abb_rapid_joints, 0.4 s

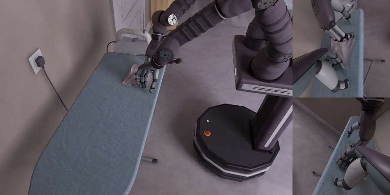R joints -23 58 15 77 -11 37 -46, 600 169 897, 1 -12 -99, 11 99 -12, 36, tips 15 16 139, 21 67 140, 4 68 140, -12 68 135, -28 71 121. L joints 15 26 6 111 -26 13 -44, 611 346 902, 10 33 -94, -69 70 18, 36, tips 15 -16 140, 21 -67 141, 4 -68 141, -13 -68 136, -27 -71 120. Torso joints 530. Camera 437 1115 1622, 16 -69 -71, -97 -22 -1
T_ROB_R: MoveAbsJ [-23.4,58.4,15.4,77.5,-11.3,37.0,-45.8], vmax, fine, tool0;
T_ROB_R: g_MoveTo 36.0;
T_ROB_R: Set_thumb [15.1,16.5,139.4];
T_ROB_R: Set_index [21.1,67.2,140.4];
T_ROB_R: Set_middle [3.9,67.7,139.9];
T_ROB_R: Set_ring [-11.9,67.9,135.3];
T_ROB_R: Set_little [-27.6,70.6,120.7];
T_ROB_L: MoveAbsJ [14.7,26.1,5.8,110.8,-26.3,13.4,-44.0], vmax, fine, tool0;
T_ROB_L: g_MoveTo 36.0;
T_ROB_L: Set_thumb [15.1,-16.4,139.6];
T_ROB_L: Set_index [21.4,-67.2,141.0];
T_ROB_L: Set_middle [4.2,-67.5,140.7];
T_ROB_L: Set_ring [-12.7,-68.5,135.6];
T_ROB_L: Set_little [-27.1,-70.7,120.3];
Set_torso [529.8];

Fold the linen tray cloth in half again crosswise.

T_ROB_R: MoveAbsJ [-23.6,57.1,15.3,77.8,-10.8,37.3,-44.8], vmax, fine, tool0;
T_ROB_R: g_MoveTo 35.6;
T_ROB_R: Set_thumb [15.2,16.6,139.5];
T_ROB_R: Set_index [21.1,67.3,140.5];
T_ROB_R: Set_middle [3.9,67.4,140.3];
T_ROB_R: Set_ring [-12.9,67.9,136.3];
T_ROB_R: Set_little [-27.5,70.7,120.8];
T_ROB_L: MoveAbsJ [15.0,25.0,6.9,109.9,-25.9,15.5,-44.2], vmax, fine, tool0;
T_ROB_L: g_MoveTo 36.3;
T_ROB_L: Set_thumb [15.0,-15.9,139.5];
T_ROB_L: Set_index [20.4,-67.2,141.0];
T_ROB_L: Set_middle [4.2,-67.9,140.6];
T_ROB_L: Set_ring [-12.6,-68.7,135.6];
T_ROB_L: Set_little [-27.1,-70.9,120.3];
